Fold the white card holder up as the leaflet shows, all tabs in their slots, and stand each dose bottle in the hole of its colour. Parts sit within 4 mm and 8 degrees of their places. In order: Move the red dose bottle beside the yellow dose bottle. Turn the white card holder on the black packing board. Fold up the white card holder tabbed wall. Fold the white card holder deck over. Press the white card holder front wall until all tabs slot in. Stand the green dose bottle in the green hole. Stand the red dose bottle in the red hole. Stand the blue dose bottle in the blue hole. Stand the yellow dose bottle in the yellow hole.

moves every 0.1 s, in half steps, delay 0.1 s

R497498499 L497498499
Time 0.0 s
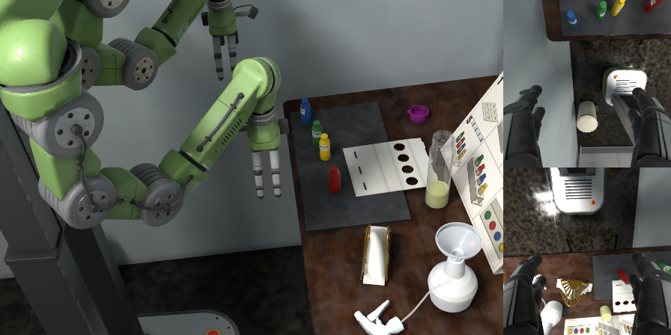C544 R480776527500600500500500600126t518426647i518574647m482574647r482426647e426742479 L456767621500600500500500400126t518574647i518426647m482426647r482574647e408725565

Le503506501
Re500498500 Le504520505
hold
hold
hold
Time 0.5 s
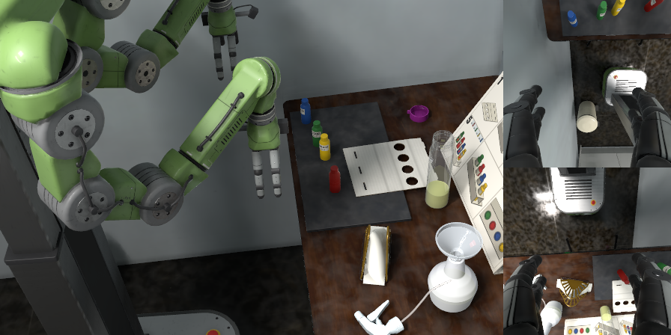C544 R481776527500600500500500600126t518426647i518574647m482574647r482426647e426741479 L456767621500600500501500400126t518574647i518426647m482426647r482574647e409728565

hold
B500502499
B500509492
B500521481
R499500503 B500534469
L499504509 B501544461
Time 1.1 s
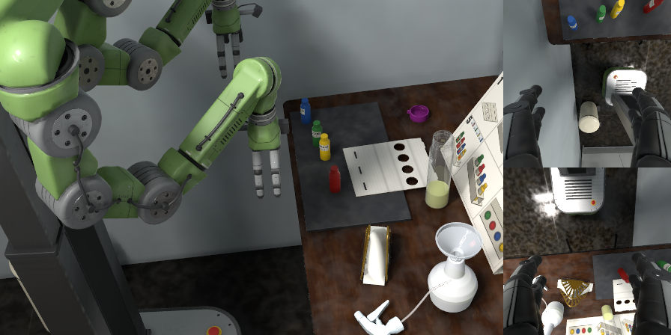C544 R481776528500600501503499600126t518426647i518574647m482574647r482426647e425741482 L460766622500600501497501400126t518574647i518426647m482426647r482574647e410728569

B501549457
B501549458
B501543462
B501533470
B501521481
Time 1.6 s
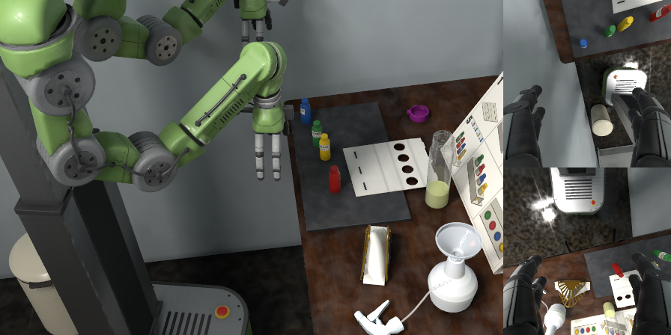C544 R484776540500600499518501598126t518426647i518574647m482574647r482426647e422742500 L477768637500600500483500402126t518574647i518426647m482426647r482574647e419728588

hold
hold
hold
hold
hold
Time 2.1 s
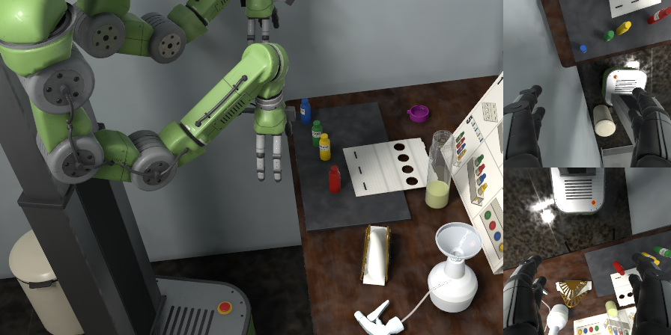C544 R484776539500600501520499598126t518426647i518574647m482574647r482426647e421742504 L479767635500600501480501402126t518574647i518426647m482426647r482574647e422728591

hold
hold
hold
hold
hold
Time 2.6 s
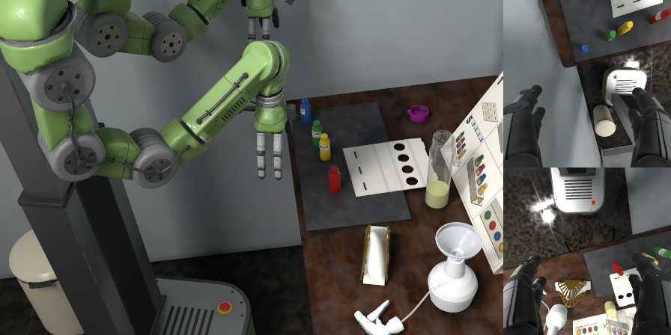C544 R485776540500600500520500598126t518426647i518574647m482574647r482426647e422741504 L480767637500600500480500402126t518574647i518426647m482426647r482574647e422728592

hold
hold
Le503508503
R499498498500498500500 L499500498500502500500t500497500i500503500m500503500r500497500e505514503
R499492484500486500500 L506496485500512500500t500492500i500509500m500509500r500491500e504512501
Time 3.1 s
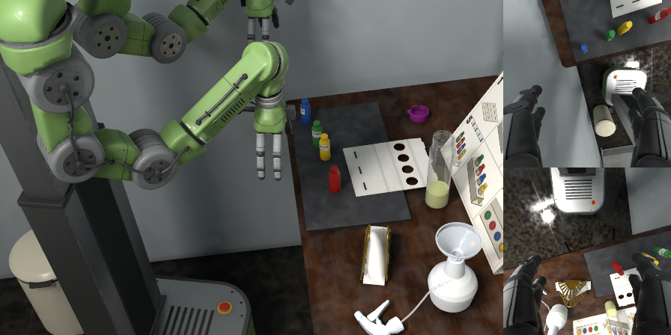C544 R485776540500600500520500598126t518426647i518574647m482574647r482426647e422742504 L480767637500600500480500402126t518574647i518426647m482426647r482574647e422728592

R497484467500474500500 L515492470500522500500t500488500i500512500m500512500r500488500
R497482454500466500500 L519490458500528500500t500489500i500511500m500511500r500489500
R498484450500464500500 L521490451500532500500t500492500i500511500m500511500r500489500
R501482453500462500500 L525488449500534500500t500494500i500511500m500511500r500489500
R502482455500462500500 L526490451499536498500t500495500i500511500m500511500r500489500
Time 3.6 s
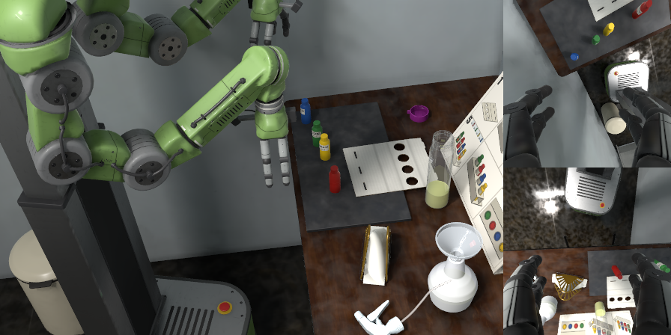C544 R485773531500600501494499600126t518426647i518574647m482574647r482426647e419738501 L485765628500600501459501409100t518559647i518443647m482443647r482557647e423729591

R501480458500462500500e495490491 L526492453499534498500t500495500i500511500m500511500r500489500e503488497
R496480457499462498500 L526490453498534501500t500493500i500511500m500511500r500489500
R495478455499462498500 L524490452498534501500t500492500i500511500m500511500r500489500
R497480453498462501500 L524490452499534498500t500491500i500512500m500512500r500488500
R497480453498462501500 L525492449499534498500t500491500i500512500m500512500r500488500
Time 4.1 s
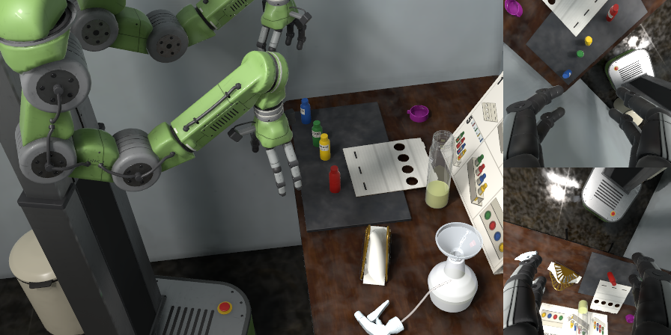C544 R485768520501600501460499591126t518426647i518574647m482574647r482426647e416734497 L492763615500600500432500426073t518549647i518459647m482459647r482541647e424726590

R497482453500462500500 L525494449500536500500t500491500i500512500m500512500r500488500
R497484454500462500500 L527494449500536500500t500492500i500505500m500505500r500495500
R495484460498462501500 L526492451499534498500t500489500i500506500m500506500r500494500
R494484464497462499500 L525492454497534499500t500488500
R495486468499462498500 L523492454497534499500t500498499i500505499m500505499r500495499
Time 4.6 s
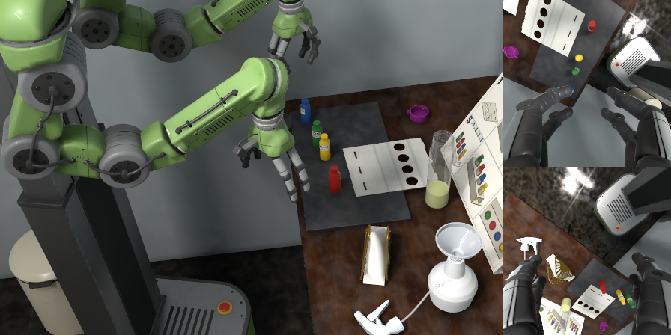C544 R485763508500600500431500572126t518426647i518574647m482574647r482426647e413728494 L500762602500600500413501451046t518534647i518471647m482471647r482529647e428726589

R497488473500462500500 L525490454499534498500t500495498i500511497m500511497r500489497
R499488477500462500500 L526490453500534500500t500499500i500501500m500501500r500499500
R499488477500462500500 L526490453500534500500t500493499i500505499m500505499r500495499
R500490475498462501500 L526490451499534498500t500500501i500495501m500495501r500505501
R500490475500462500500e501494496 L525490449499534498500t500498501
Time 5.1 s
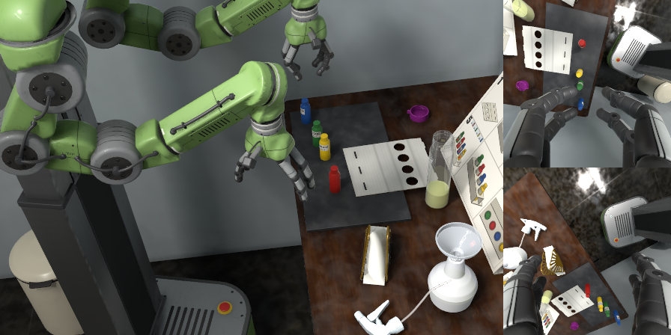C544 R485760502500600501410500544126t518426647i518574647m482574647r482426647e411724492 L507760590500600500402500481032t518526646i518478646m482478646r482522646e435724588

R498490475500462500500e503502497 L523490450498534501500t500500501
R498488475500462500500e503500497 L524492452498534501500
R498488475499462498500e501494496 L525492454499534498500
R498488475500462500500e501494496 L524494452499534498500
R498488475500462500500e504498499 L523492454499534498500e525488485
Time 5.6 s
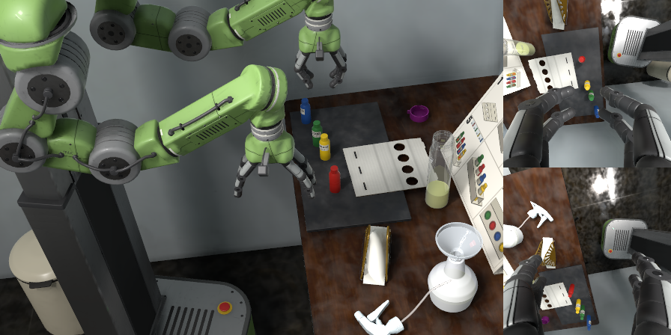C544 R485758496500600501400500510126t518426647i518574647m482574647r482426647e412723491 L514758578500600500401500512036t518526647i518474646m482474646r482526646e442723585

R499488477500464500500e506502498 L520492459499532498500e523484486
R498492482500470500500e504504499 L518492465499526498500e521486487
R496496489500482500500 L509496478500516500500
hold
hold
